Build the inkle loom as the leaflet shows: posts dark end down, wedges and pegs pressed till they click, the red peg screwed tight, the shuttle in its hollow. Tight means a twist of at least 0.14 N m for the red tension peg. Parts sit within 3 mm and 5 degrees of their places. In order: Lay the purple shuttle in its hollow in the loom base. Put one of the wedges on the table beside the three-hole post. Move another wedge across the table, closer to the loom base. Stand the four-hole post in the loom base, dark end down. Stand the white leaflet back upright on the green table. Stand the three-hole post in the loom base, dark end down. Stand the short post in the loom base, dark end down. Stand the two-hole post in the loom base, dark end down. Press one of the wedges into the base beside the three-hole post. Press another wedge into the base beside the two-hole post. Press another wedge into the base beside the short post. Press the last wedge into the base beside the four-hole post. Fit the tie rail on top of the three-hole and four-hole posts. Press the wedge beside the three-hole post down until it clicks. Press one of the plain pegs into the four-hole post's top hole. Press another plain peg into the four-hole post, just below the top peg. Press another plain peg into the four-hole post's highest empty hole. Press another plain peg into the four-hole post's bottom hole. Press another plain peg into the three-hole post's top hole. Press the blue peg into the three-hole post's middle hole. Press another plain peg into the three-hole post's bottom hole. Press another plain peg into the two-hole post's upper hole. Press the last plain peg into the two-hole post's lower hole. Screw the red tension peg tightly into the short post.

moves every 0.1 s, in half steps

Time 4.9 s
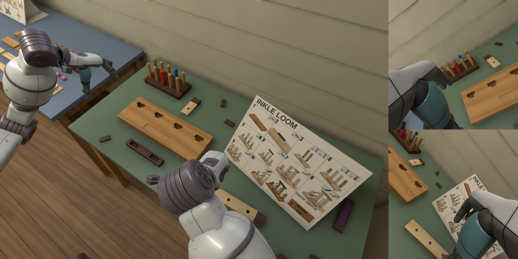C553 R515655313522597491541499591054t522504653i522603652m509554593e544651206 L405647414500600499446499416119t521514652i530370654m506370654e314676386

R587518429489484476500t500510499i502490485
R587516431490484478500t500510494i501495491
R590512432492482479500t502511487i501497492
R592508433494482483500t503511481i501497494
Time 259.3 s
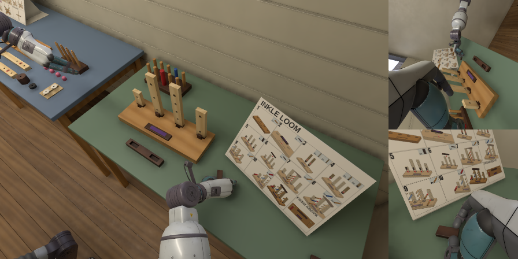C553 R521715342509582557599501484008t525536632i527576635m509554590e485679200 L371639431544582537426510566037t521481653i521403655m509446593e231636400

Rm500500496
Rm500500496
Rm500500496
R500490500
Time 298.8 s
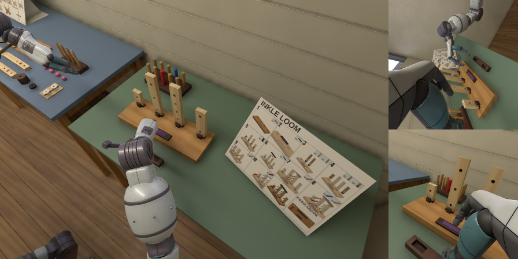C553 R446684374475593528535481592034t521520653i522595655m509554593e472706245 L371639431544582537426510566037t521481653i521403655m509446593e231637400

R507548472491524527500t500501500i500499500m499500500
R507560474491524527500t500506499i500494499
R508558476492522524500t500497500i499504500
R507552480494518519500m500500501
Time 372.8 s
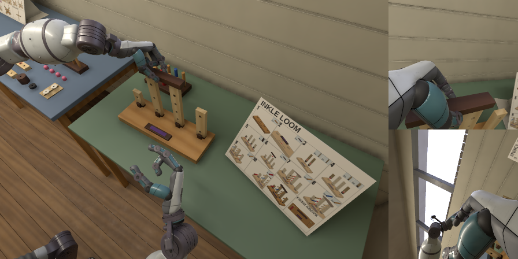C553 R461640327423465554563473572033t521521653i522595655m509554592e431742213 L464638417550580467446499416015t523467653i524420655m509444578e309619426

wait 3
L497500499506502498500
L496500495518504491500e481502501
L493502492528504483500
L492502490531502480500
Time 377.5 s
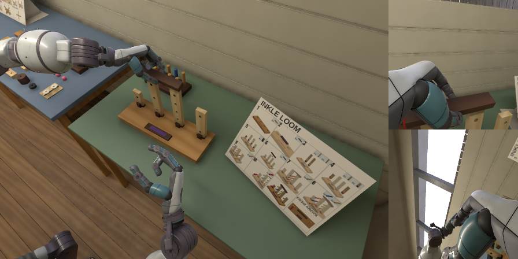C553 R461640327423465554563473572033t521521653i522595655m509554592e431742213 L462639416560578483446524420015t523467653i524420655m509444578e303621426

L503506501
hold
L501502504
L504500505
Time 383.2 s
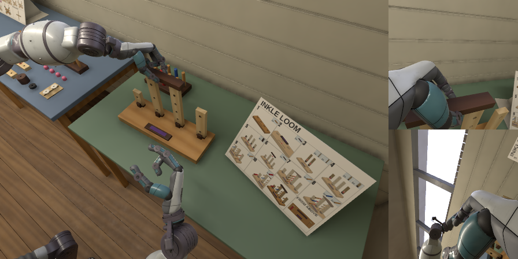C553 R462640327423465554563473572033t521521653i522595655m509554592e431742213 L464639418551580468443503418015t523467654i524420655m509444578e308619426

L499492498
hold
hold
hold
hold
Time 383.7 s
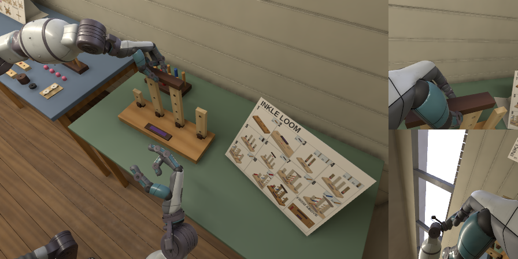C553 R462640327423465554563473572033t521521653i522595655m509554592e431742213 L464638417549581467443501418015t523467653i524420655m509444578e308618426

hold
L497500499507498491500
L496502495515498484500
L493504492523500481500
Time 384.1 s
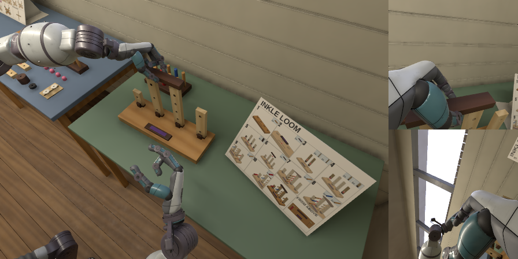C553 R462640327423465554563473572033t521521653i522595655m509554592e431742213 L463638417555579473444510417015t523467653i524420655m509444578e306620426

L493502492523500483500
L495502493518500487500
L498502494512500491500
hold
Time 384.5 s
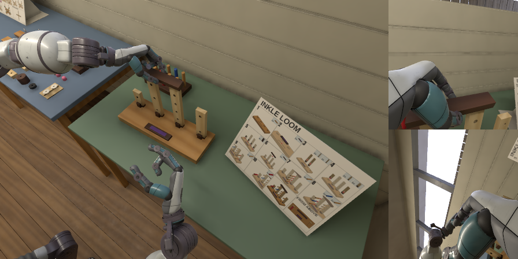C553 R462640327423465554563473572033t521521653i522595655m509554592e431742213 L463639416561577482446524420015t523467654i524420655m509444578e303623426

hold
L500500500
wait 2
L500502500
L500504500500502500500
L498504501501502502500
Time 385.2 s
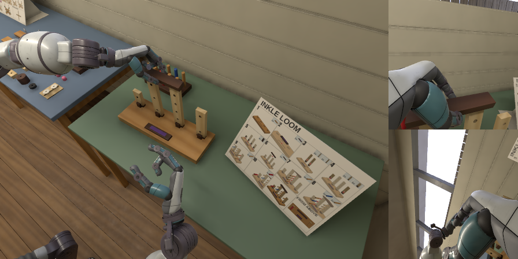C553 R462640327423465554563473572033t521521653i522595655m509554592e431742213 L463639416561577482446524420015t523467654i524420655m509444578e302623426

L498504501
L500504500
hold
L501502502
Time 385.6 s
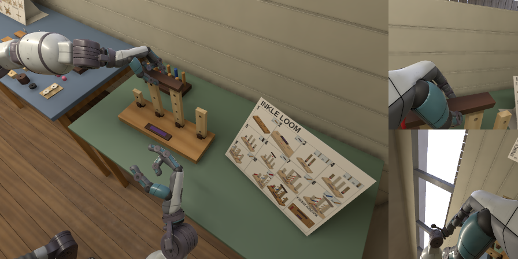C553 R462640327423465554563473572033t521521653i522595655m509554592e431742213 L463640416560578481445524420015t523467653i524420655m509444578e302623426

L501502502
L501502504
hold
L503502503
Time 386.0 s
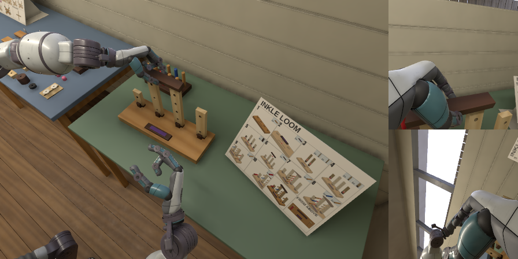C553 R461640327423465554563473572033t521521653i522595655m509554592e431742213 L463640417560578482445524420015t523467653i524420655m509444578e302624426

hold
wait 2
L500498500
L500496500
L502496499
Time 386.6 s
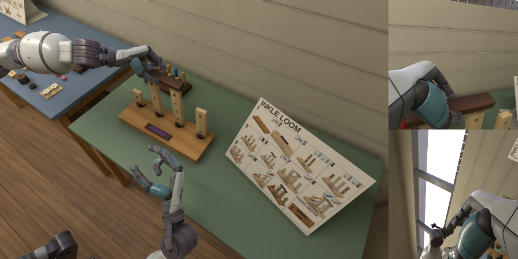C553 R462640327423465554563473572033t521521653i522595655m509554592e431742213 L463640417560578481445524420015t523467654i524420655m509444578e303624426

L504496499499500498500
hold
hold
L500500500
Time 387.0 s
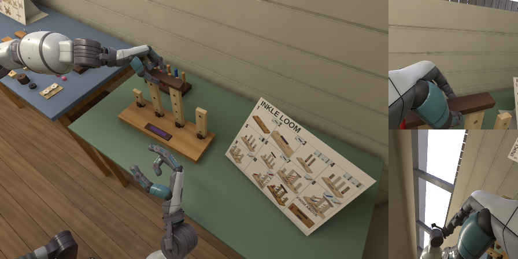C553 R462640327423465554563473572033t521521653i522595655m509554592e431742213 L464639417561577481445524420015t523467654i524420655m509444578e303624426

hold
hold
L500500500
hold
hold
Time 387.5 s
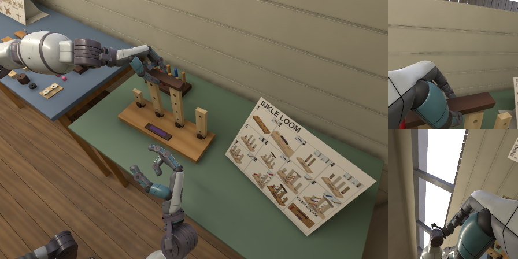C553 R462640327423465554563473572033t521521653i522595655m509554592e431742213 L464639417561577481445524420015t523467654i524420655m509444578e303624426

hold
hold
L497498497503498501500
L496498495
L498500494
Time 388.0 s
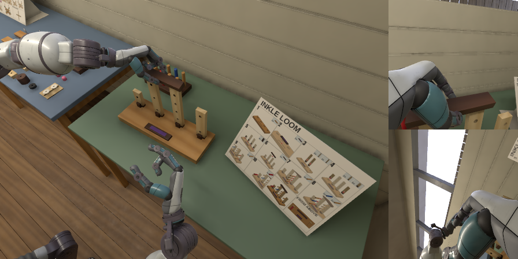C553 R462640327423465554563473572033t521521653i522595655m509554592e431742213 L463639416561578483446525420015t523467654i524420655m509444578e303623426

L499504498
L500506500
L501506502
L501502502
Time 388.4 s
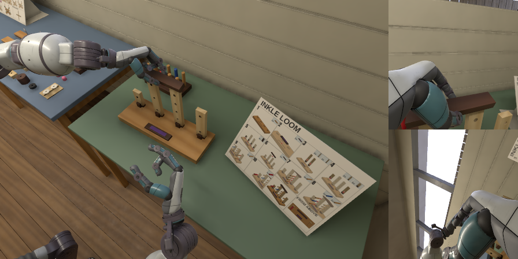C553 R462640327423465554563473572033t521521653i522595655m509554592e431742213 L463640416561578483446525420015t523467653i524420655m509444578e303624426

L501500504
L501500504
L504500505499500503500e502488499
L504502505492500507500
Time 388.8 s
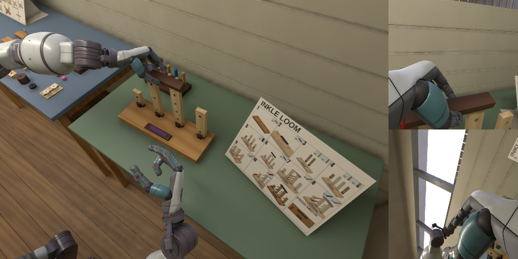C553 R461640327423465554563473572033t521521653i522595655m509554592e431742213 L464641417560578482445524420015t523467654i524420655m509444578e303623426

L504502505485500510500
L502506506481500511500
L502504506481500511500
L502506506482500513500
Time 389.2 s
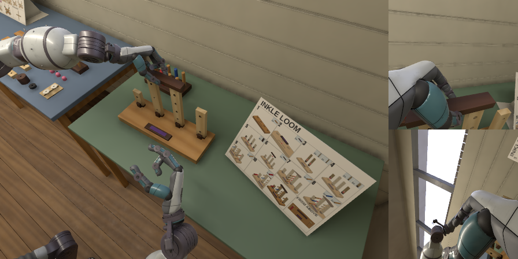C553 R462640327423465554563473572033t521521653i522595655m509554592e431742213 L464642417554579472444508418015t523467654i524420655m509444578e306621426

L501508504485500512500
L500508500490500508500
L500508500495500504500
L500508500
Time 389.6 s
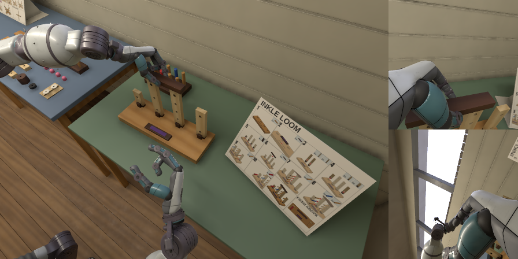C553 R462640327423465554563473572033t521521653i522595655m509554592e431742213 L464643417550580467444500417015t523467654i524420655m509444578e308621426

L500508500
L500508500
L500508500
L500500500
hold
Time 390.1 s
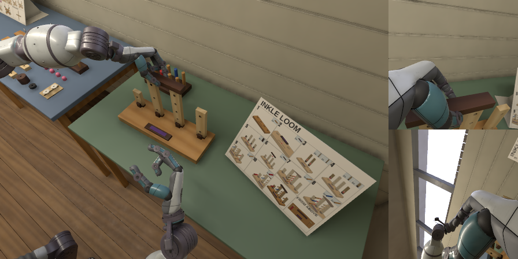C553 R461640327423465554563473572033t521521653i522595655m509554592e431742213 L464644417550580467444501417015t523467654i524420655m509444578e308622426

hold
hold
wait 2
Lt502474492i503525491
Lt501488497i501511497
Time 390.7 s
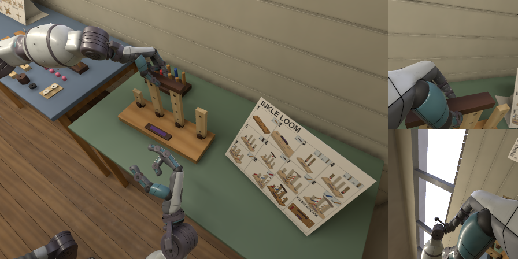C553 R461640327423465554563473572033t521521653i522595655m509554592e431742213 L464644417550580467444501417015t523467653i523420655m509444578e308621426

Lt500501500i501500500
Li501499500
Lt500501500
Li500499500
Lt500501500i500499500
Lt500505500i499495500m500501502
Lt499509499i498490499m500501507
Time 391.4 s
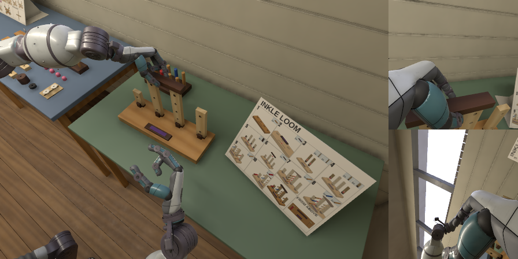C553 R461640327423465554563473572033t521521653i522595655m509554592e431742213 L464644417550580467444500417020t523470654i524416655m509444578e308622426

Lt499507500
L500500500t499503500i498495500m500500507
Li499499500m500500507
Lm500500507
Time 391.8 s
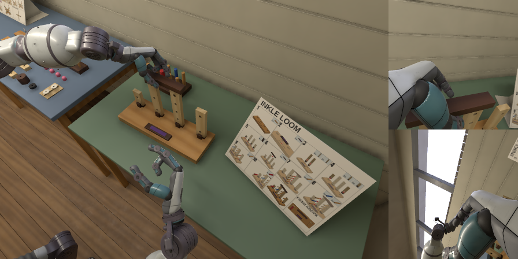C553 R461640327423465554563473572033t521521653i522595655m509554592e431742213 L464644417550580467444500417031t522477653i522407655m509445588e308622426

hold
hold
Ri500499500 Lm500500501
Rt500504500i500495500
Rt500505500
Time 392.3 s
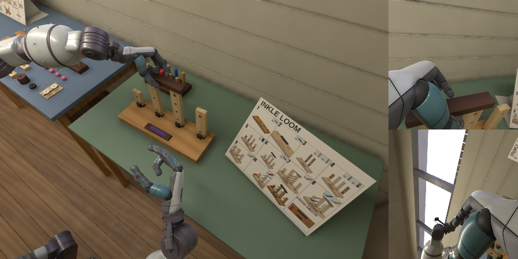C553 R461640327423465554563473572032t522521653i522594655m509554592e431742213 L464644417550580467444500417030t522477653i522408654m509445592e308622426

Ri501494500
Rt500504500i501494500
Rt500504500i501494500
Ri500495500
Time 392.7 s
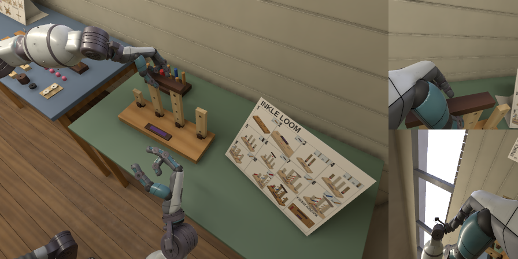C553 R461640327423465554563473572023t522527653i523587655m509554592e431742213 L464644417550580467444501417030t522477653i522408654m509445593e308622426

Rt500504500i500495500
Rt499504500i500495500
Rt500504500i501494500
Rt500504500i501494500
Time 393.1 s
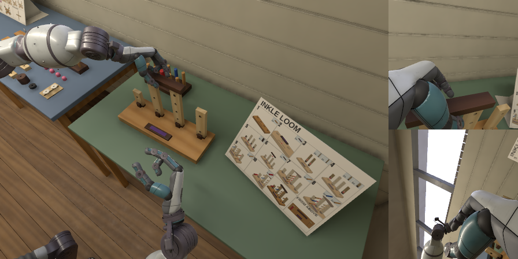C553 R461640327423465554563473572016t521531653i523581655m509554592e431742213 L464644417550580467444501417030t522477653i522408654m509445593e308622426

Rt500504500i501494500
Rt500504500i500495500
Rt500504500i501495500
Rt500505500i501495500
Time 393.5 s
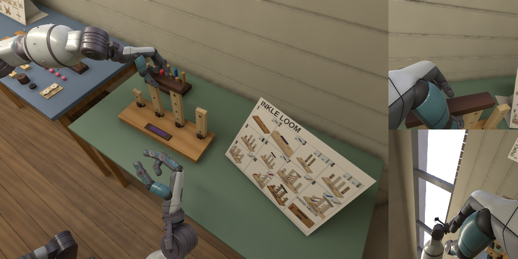C553 R461640327423465554563473572009t522535653i524575655m509554593e431742213 L464644417550580467444501417030t522477653i522408654m509445593e308622426

Rt500505500i501495500
Rt500505500i500495500
Rt500505500i500495500
Rt499505500i500495500
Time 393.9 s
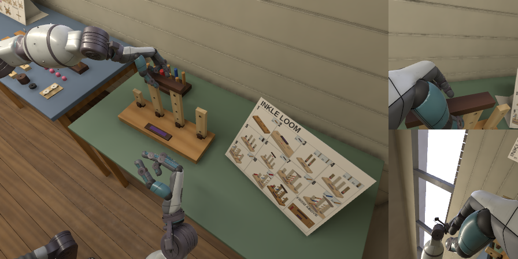C553 R461640327423465554563473572000t522541653i525568655m509554593e431742213 L464644417550580467444501417030t522477653i522408654m509445593e308622426

Rt499505500
Rt500505500
Rt500505500
Rt500505500
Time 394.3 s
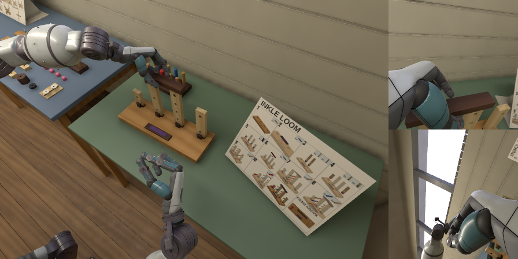C553 R461640327423465554563473572000t521547653i525565655m509554593e431742213 L464644417550580467444501417030t522477653i522408654m509445593e308622426

Rt500502500i500498500
Rt501508497i502491497m500500499
Rt501513495i502487495m500500497
Rm500499496
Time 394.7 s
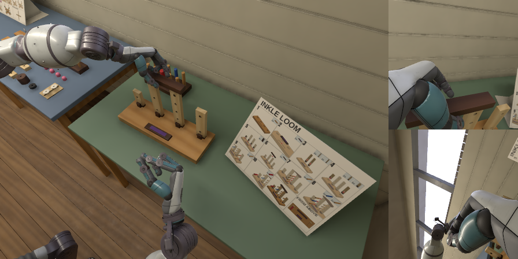C553 R461640327423465554563473572000t521548654i526563655m509554592e431742213 L464644417550580467444501417030t522477653i522408654m509445593e308622426

Rt502514496m500500496
Rt502516495i502490496m500500496
Rt502515496i502491497
Rt502512497i501494498m500501498
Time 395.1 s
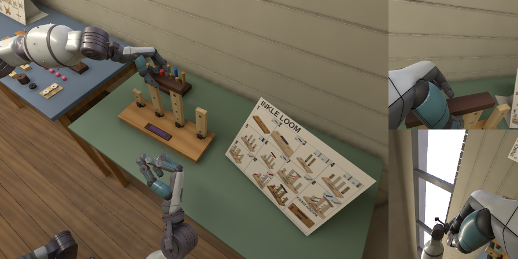C553 R461640327423465554563473572000t521547654i526561654m509554587e431742213 L464644417550580467444500417030t522477653i522408654m509445593e308622426

Rt501511497i500495498
Rt501506499i500499500m500500501
R495494510500500496500t501504499i499500500m500500503 L500486500
R490484525500500487500t501504499i500501500m500500504 L500468500
